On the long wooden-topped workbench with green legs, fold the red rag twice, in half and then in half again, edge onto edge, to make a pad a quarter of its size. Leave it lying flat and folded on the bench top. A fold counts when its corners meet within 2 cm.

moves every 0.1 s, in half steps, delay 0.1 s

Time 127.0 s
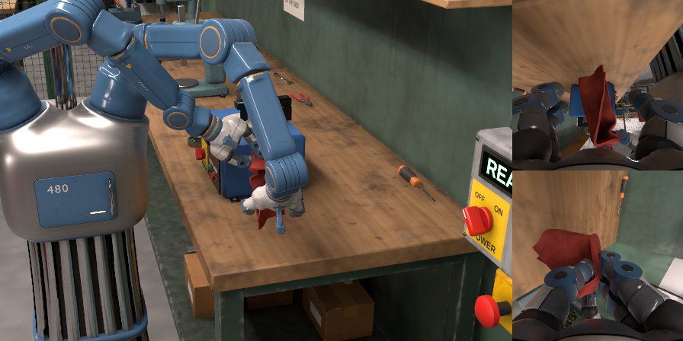C523 R496654636581554523552416515000t500487618i514508620m484507619e404567601 L507676605489568573401501484077t500550616i515450617m485450618e482585609

R486460493507500478500 L491496496517504504500
R487460497507500478500 L491496498517504504500
R488458501507500478500 L490496500515504503500
R489458498505500478500 L489494498515504503500
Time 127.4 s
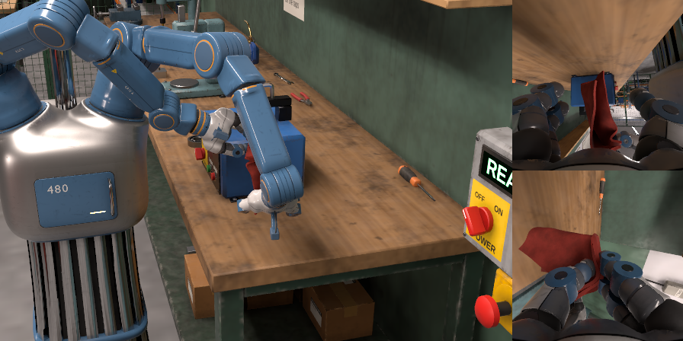C523 R493645635589539525537408511000t500487618i514508620m484508619e399568593 L505676604490558581401501487080t500552616i515449617m485449618e479590606

R491464498504500481500 L491496498515504503500
R496472499505500485500 L494498499511502502500
R499484502 L496498501
hold
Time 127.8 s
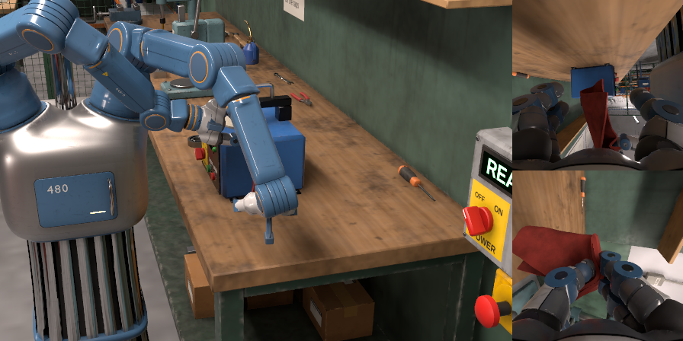C523 R492638634593526526525404507000t500487618i514509620m484508620e396569590 L503675604491550586401500489080t500552616i515449617m485449618e477594604

hold
R500500500
hold
hold
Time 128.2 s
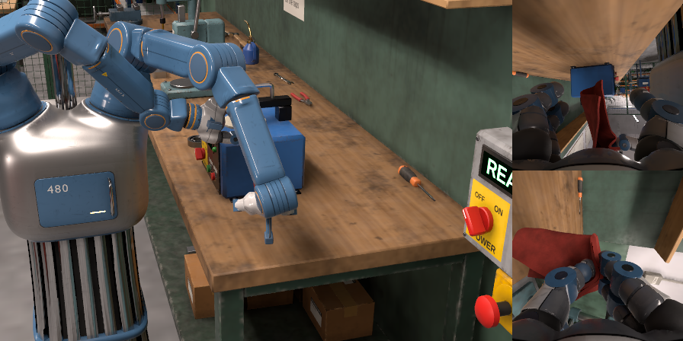C523 R492638634593526526525404507000t500487617i514509620m484508620e396569590 L503675604491550586401500489080t500552616i515449617m485449618e477594604

hold
hold
hold
hold
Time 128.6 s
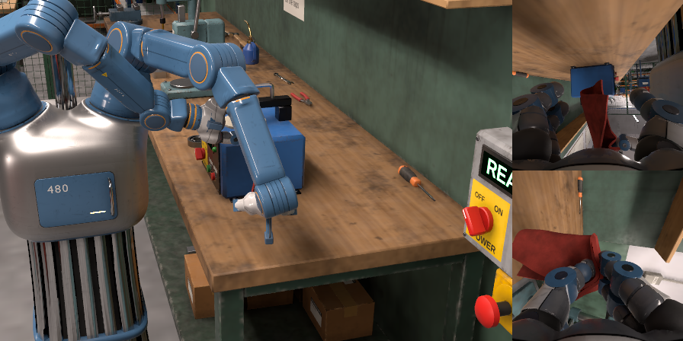C523 R492638634593526526525404507000t500487617i514509620m484508620e396569590 L503675604491550586401500489080t500552616i515449617m485449618e477594604

hold
hold
hold
hold
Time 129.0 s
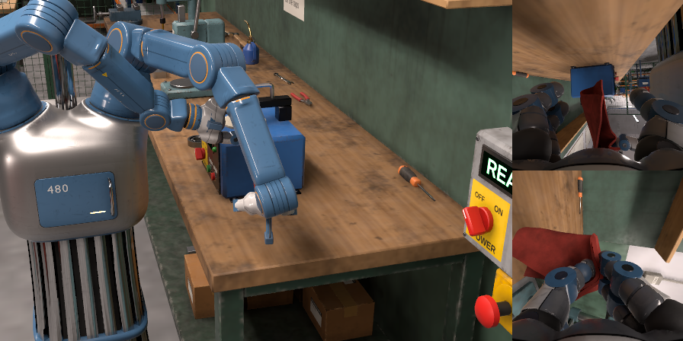C523 R492638634593526526525404507000t500487617i514509620m484508620e396569590 L503675604491550586401500489080t500552616i515449617m485449618e477594604

hold
hold
hold
hold
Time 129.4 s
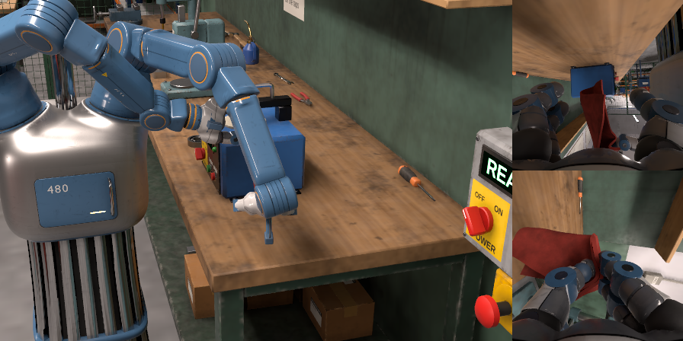C523 R492638634593526526525404507000t500487618i514509620m484508620e396569590 L503675604491550586401500489080t500552616i515449617m485449618e477594604

hold
hold
hold
hold
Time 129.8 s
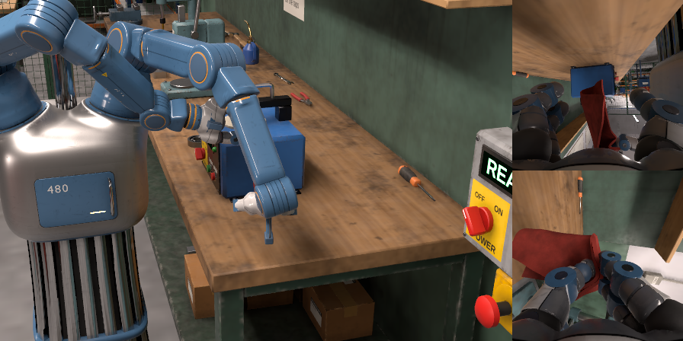C523 R492638634593526526525404507000t500487617i514509620m484508620e396569590 L503675604491550586401500489080t500552616i515449617m485449618e477594604

hold
hold
hold
hold
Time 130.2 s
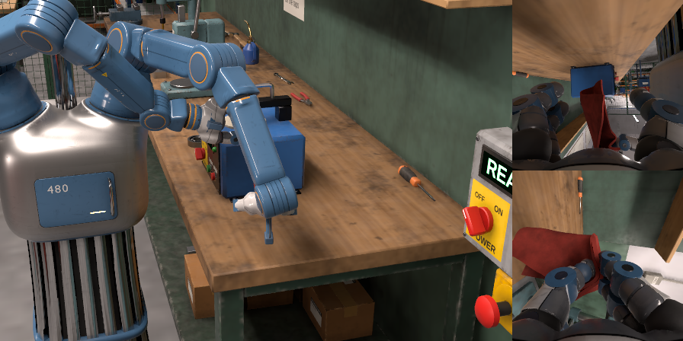C523 R492638634593526526525404507000t500487617i514509620m484508620e396569590 L503675604491550586401500489080t500552616i515449617m485449618e477594604

hold
R491504496500498500500 L509500504496496499500t500504500i500496500m500496500
R479510491500496502500 L523500509489492496500t500509500i500491500m500491500
R470516485499496504500 L535498516481486496500t500510500i500490500m500490500
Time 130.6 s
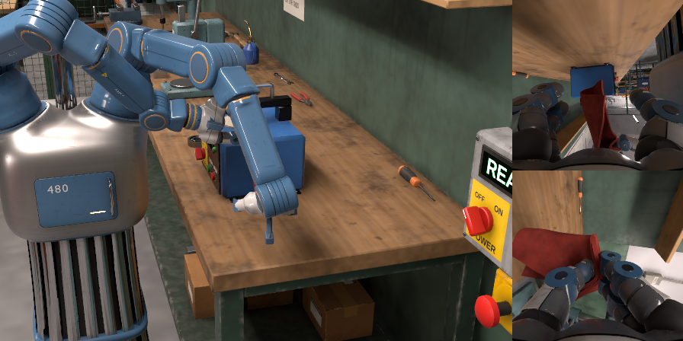C523 R491639633592527527526404507000t500487618i514509620m484508620e394569588 L505675604490552585401500487083t500553616i515448618m485448618e479593605

R463520482497494507500 L544498520474480496500t500507500i500493500
R461522485494492518500 L546498520472478494500
R464522486490490527500 L544498520473480492500
R473516490489490531500 L542498521473480492500
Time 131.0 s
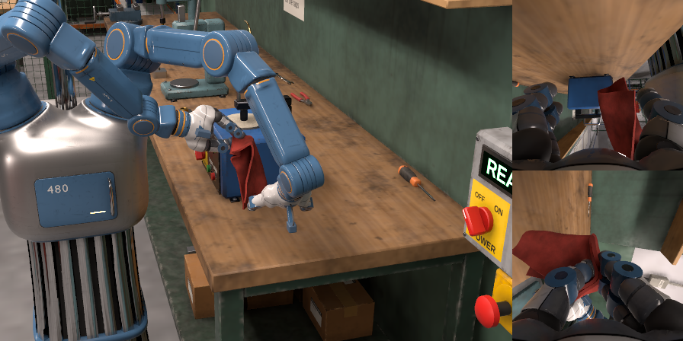C523 R483643630588537530535407512000t500487618i514508620m484508620e389566585 L514675608481567571404501473099t500561616i515440618m485440618e487586614

R478514493487490534500 L540498521473478492500
R485510495487492534500 L542500523475476491500
R491508496485494532500 L542500523479476489500
R494506499485494532500 L540502521481476488500
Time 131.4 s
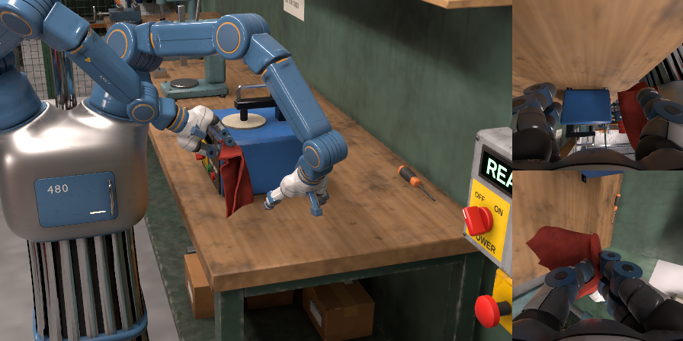C523 R478646628574560531555420523000t500487618i514508620m484507619e389557591 L523675613475581554410501457099t500562616i515440618m485440618e492580624

R494504499485494532500 L538502522481474488500e523484546
R496504499485494532500 L534502523478474487500
R498502500485496532500 L530502522478474487500
R499504502485496532500 L521502518483472488500
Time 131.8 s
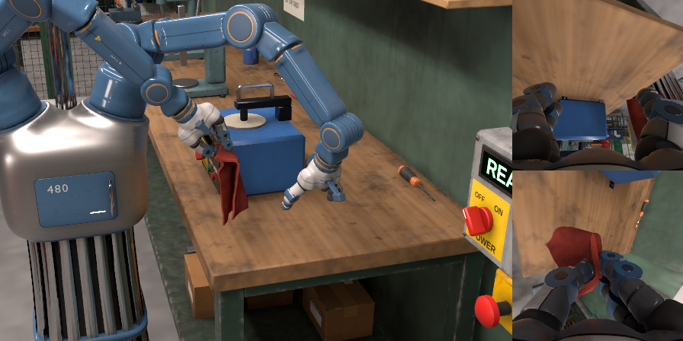C523 R478647627556579526571438534000t500487618i514508620m484507619e392552599 L531675618475590536420501440099t500562616i515440618m485439618e496576633

R500504502485494532500 L514500517487472489500
R500504502483494531500 L509498519489470488500
R500504500483496531500 L507498519489470490500
R500504502483496531500 L504498516492476492500
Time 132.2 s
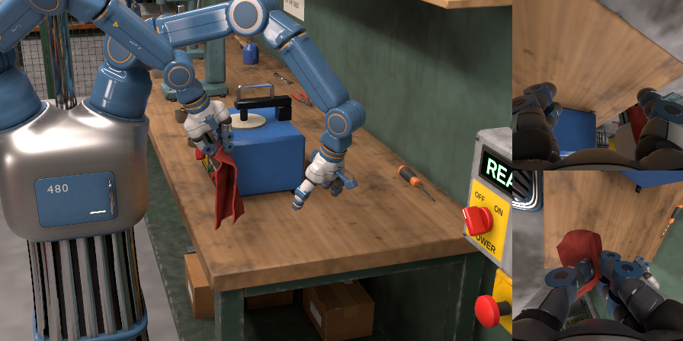C523 R478648628534592517581461543000t500487618i514508620m483507619e399552608 L534675622477595521435501424099t500562616i515440618m485439618e497571640

R502504501483496531500 L501500512494484493500
R502504500483496531500 L499500504497492497500
R500504500485494530500
R500504502488496526500
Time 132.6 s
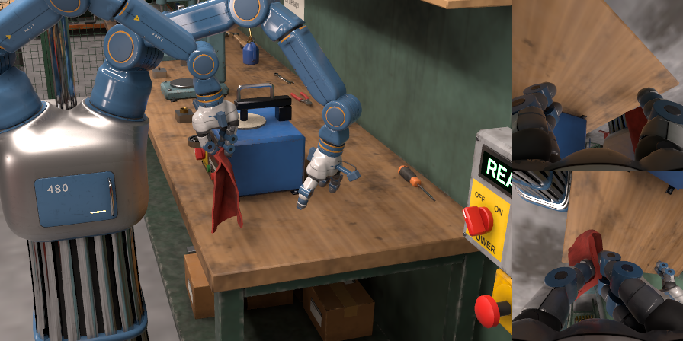C523 R478649628511599506586487549000t500487618i514508620m483507619e406557616 L534676624478596515444500417099t500562616i515440618m485439618e497569642

R500502502490498519500
R499500502494498510500
R498500500
hold
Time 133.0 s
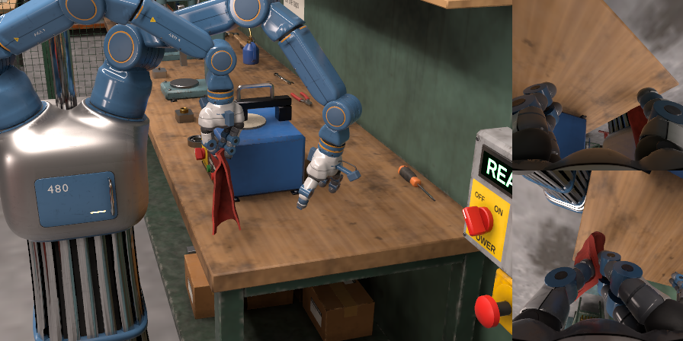C523 R478649628500600500586500552000t500487618i514508620m483507619e410560620 L534676624478596515444500417099t500562616i515440618m485439618e497569642

hold
hold
hold
hold
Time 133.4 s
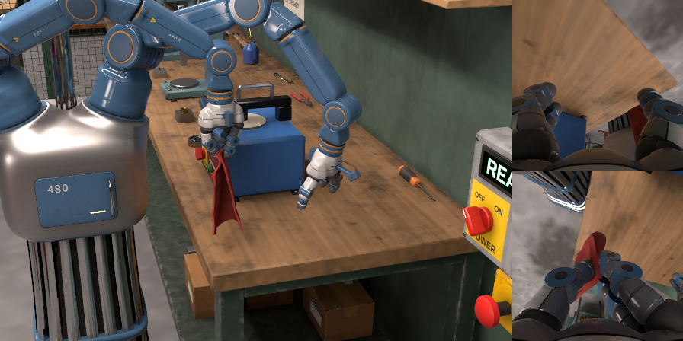C523 R478650628500600500586500552000t500487618i514508620m483507619e410560620 L534676624478596515444500417099t500562616i515440618m485439618e497569642

hold
hold
hold
hold
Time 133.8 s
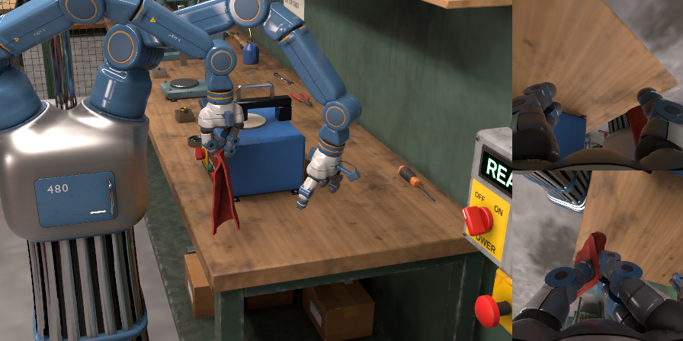C523 R478650628500600500586500552000t500487618i514508620m483507619e410560620 L534676624478596515444500417099t500562616i515440618m485439618e497569642

hold
hold
hold
hold
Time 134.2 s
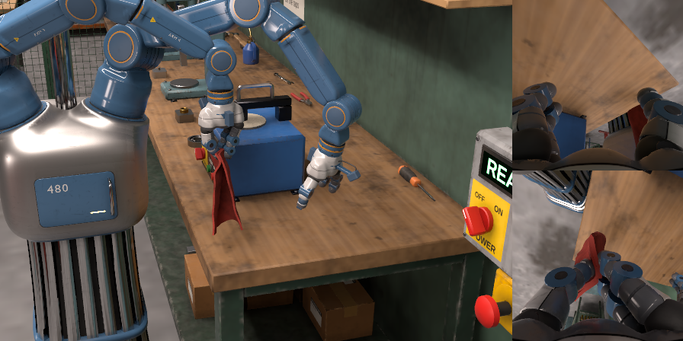C523 R478650628500600500586500552000t500487618i514508620m483507619e410560620 L534676624478596515444500417099t500562616i515440618m485439618e497569642

hold
hold
hold
Le505500511
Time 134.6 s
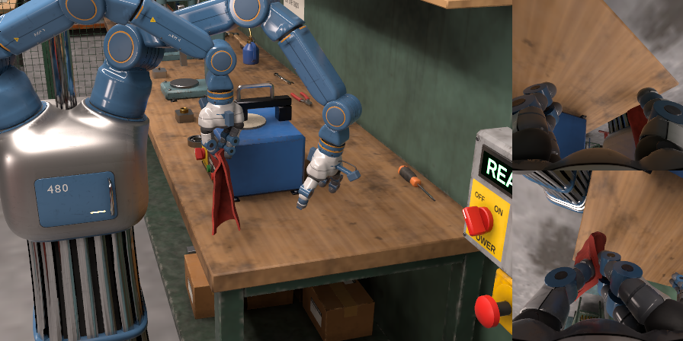C523 R478650628500600500586500552000t500487618i514508620m483507619e410560620 L534676624478596515444500417099t500562616i515440618m485439618e497569642

Le509504520
Lt500499500
R500498500498496500500 L494500499501496504500t500494500i500506500m500506500e505504511
R501496498500488500500 L486498493504494507500t500492500m500507500
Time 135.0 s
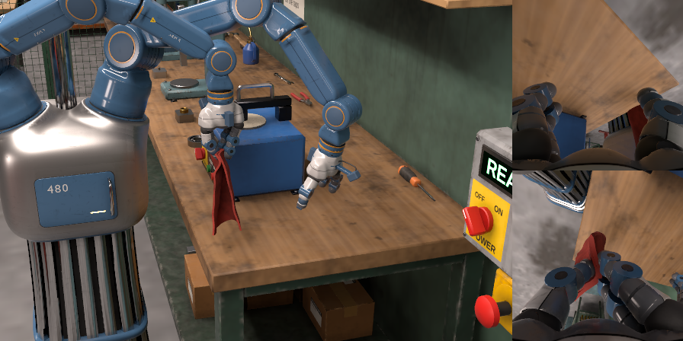C523 R478650628500600500585500552000t500487618i514508620m483507619e410560620 L534676624478596515444500417099t500561616i515440618m485440618e499570645

R501496498500478500500 L479500489507492513500t500497500i500502500m500502500
R501494496500470500500 L470500485508488517500t500499500i500501500m500501500
R501492496500466500500 L468500485511486520500t500496500i500504500m500504500
R503492497500466500500 L466500487511486520500m500504500
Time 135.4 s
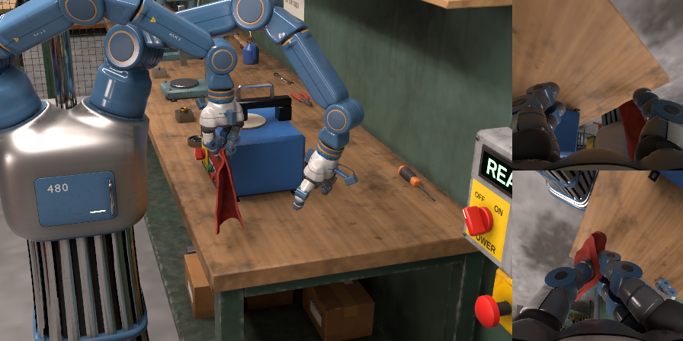C523 R478648627500600500575500567000t500487618i514508620m483506619e409560618 L529675621467593518451499413090t500556616i515444618m485444618e499574642

R503492497500466500500 L466500487511486520500
R501492498500466500500 L469500489511486520500t500499500i500501500m500501500
R501492496500466500500 L471500492509486522500t500494500i500504500m500505500
R503492495500466500500 L472500494507486523500t500499500i500502500m500502500e511538502
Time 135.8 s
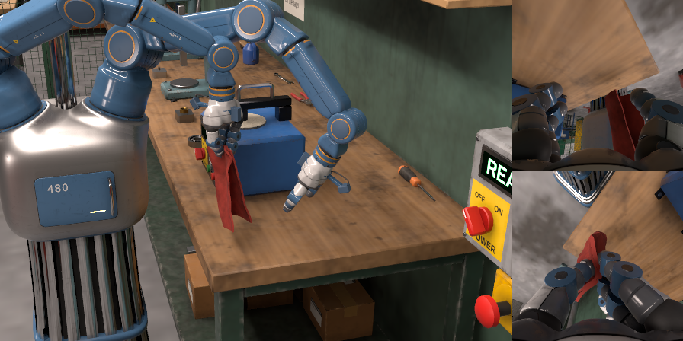C523 R479647626500600500555500584000t500487618i514508620m483506619e409561616 L522676618451585521460500408083t500553616i515448618m485447618e500580639

R503492495500466500500 L472502496507486521500t500497500i500503500m500502500e510534508
R501492498500466500500 L471504499507486521500t500502500i500501500
R501492498500466500500 L469504501507486523500
R503494495498466500500 L472504505506486523500
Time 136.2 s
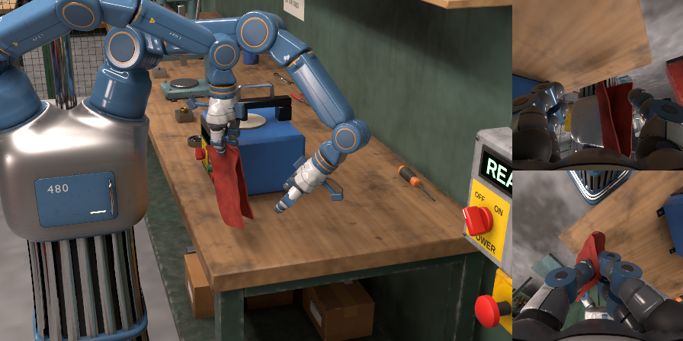C523 R480645625500600500531500595000t500487618i514508620m483506619e409562614 L516676617436574519470499404079t500551616i515450618m485449618e502587640

R503492497500466500500 L473506508505486521500
R503492497500468500500 L474508510505486521500
R501494498500472500500 L478508509505488519500
R500496498500478500500 L481506509504490516500
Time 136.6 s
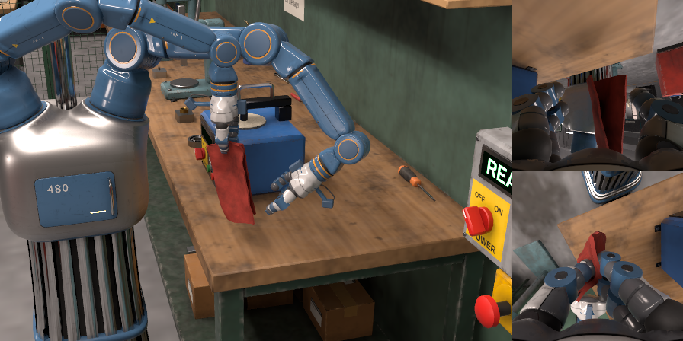C523 R480644625500600500504500600000t500487618i514508620m482506619e408563613 L510678619421560514482499402080t500552616i515450618m485449618e503594642

R500498498500488500500 L489502505
R500498500500496500500
hold
hold
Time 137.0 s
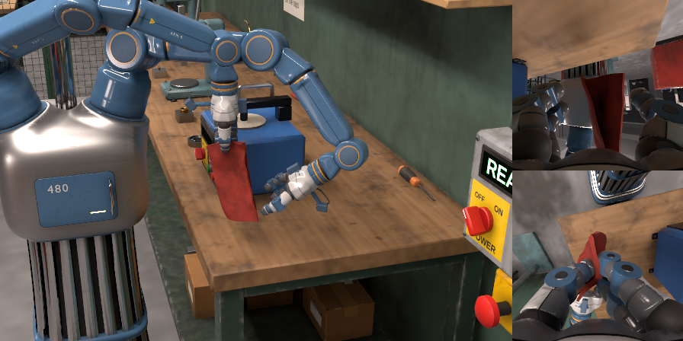C523 R480643624500600500498500600000t500487618i514508620m482506619e408563612 L508678620419557513484500401080t500552616i515450618m485449618e503595643

L500500502500500502500
hold
hold
hold
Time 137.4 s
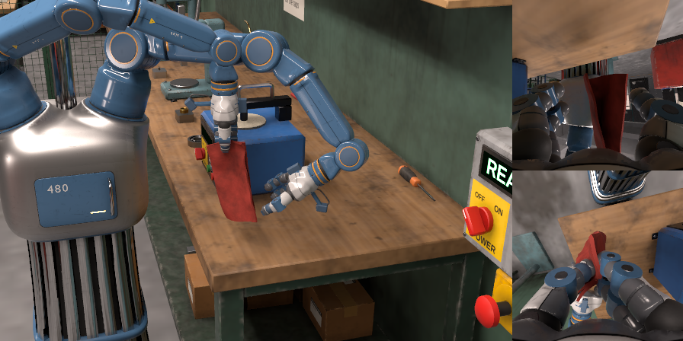C523 R481643624500600500499500600000t500487618i514508620m482506619e408563612 L508679620419557513484500401080t500552616i515450618m485449618e503596643

hold
hold
L496502499498496499500t500505500i500495500m500496500
L490504500496490499500m500495500
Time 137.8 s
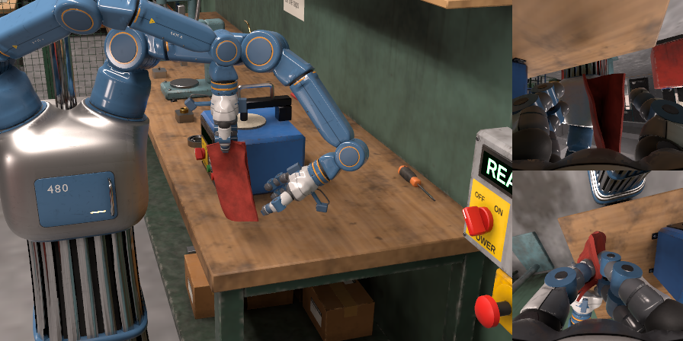C523 R481643624500600500499500600000t500487618i514508620m482506619e408563612 L508679620419557512485499401081t500553616i515449618m485449618e504595643

L482506502492484502500i500495500
L476508504490482502500
L476508504492486500500
L475506506494494499500
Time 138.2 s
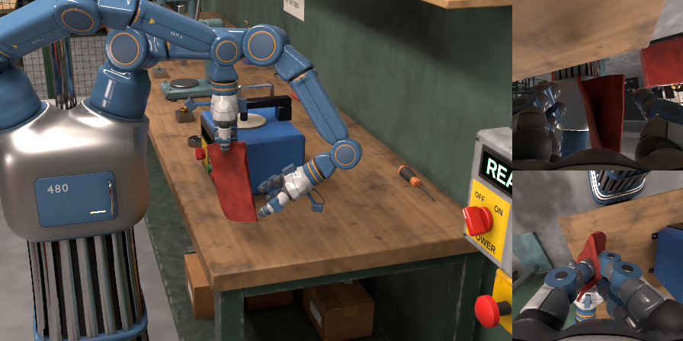C523 R481643624500600500499500600000t500487618i514508620m482506619e408563612 L504680620418557500496494400089t500557616i515445618m485445618e505591648

L474506504496498499500
L474506504498498500500
L475504506498496500500
L477502507
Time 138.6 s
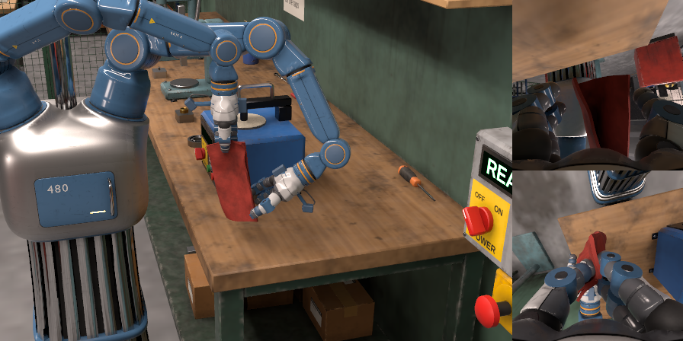C523 R480643624500600500499500600000t500487618i514508620m482506619e408563612 L498682621418557496498491400089t500557616i515445618m485445618e505589650

L481502507498498500500
L485502506
hold
hold
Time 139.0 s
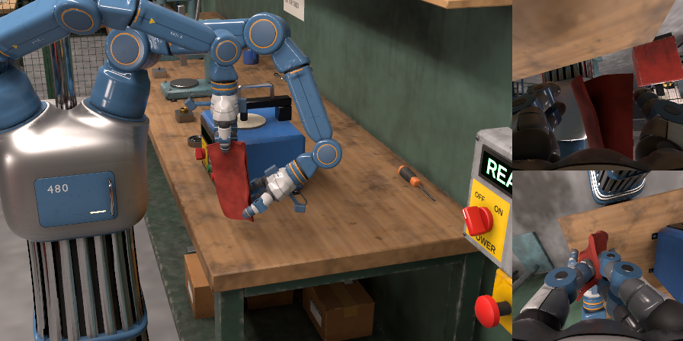C523 R480643624500600500499500600000t500487618i514508620m482506619e408563612 L495682622418556494500490401089t500557616i515445618m485445618e505587651

hold
hold
hold
hold
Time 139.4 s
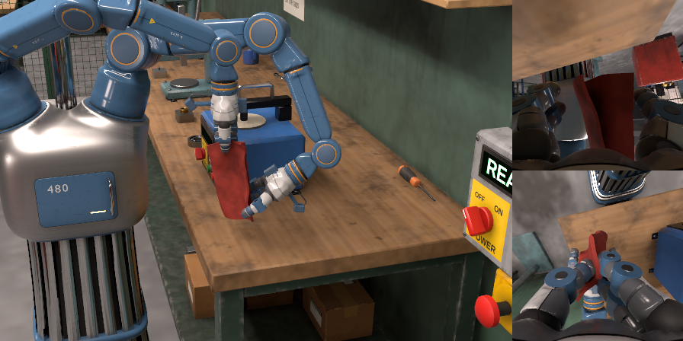C523 R480643624500600500499500600000t500487618i514508620m482506619e408563612 L495682622418556495500490401089t500557616i515445618m485445618e505587651

hold
hold
hold
hold
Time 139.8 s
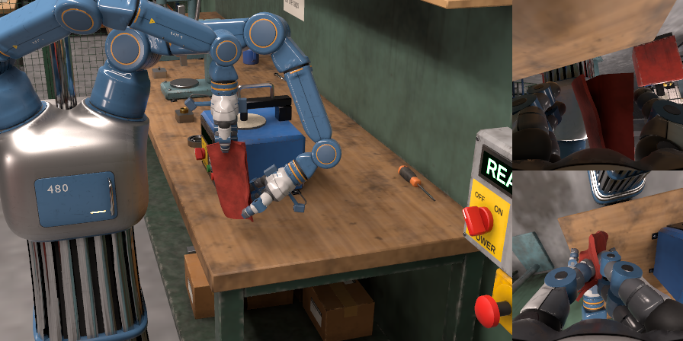C523 R480643624500600500499500600000t500487618i514508620m482506619e408563612 L495682622418556495500490401089t500557616i515445618m485445618e505587651

hold
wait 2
Lt500497500i500503500m500503500
Lt500496500i500504500m500504500
hold
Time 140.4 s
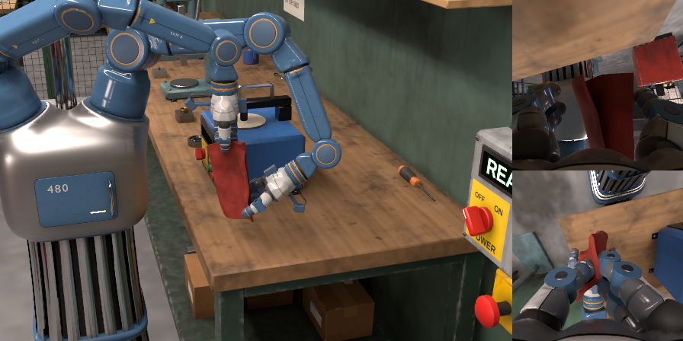C523 R480643624500600500499500600000t500487618i514508620m482506619e408563612 L495682622418556495500490401085t500554616i515447618m485447618e505587651

Lt500496500i500504500m500504500
Lt500496500i500504500m500504500
Lt500496500i500504500m500504500
Lt500496500i500504500m500504500
Lt500496500i500505500m500504500
